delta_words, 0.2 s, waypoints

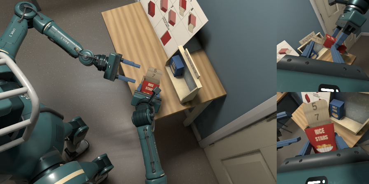R 49 956 361, 15 64 75, 95 12 -29, 69. L -10 906 416, 95 13 -28, -30 61 -74, 56. Base. Camera 1935, 0 94 34, 100 0 0

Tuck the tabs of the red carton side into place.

R left 1 up 1 tipaway 1 ccw 1 close 9 L right 3 near 1 tipaway 0 B500500500
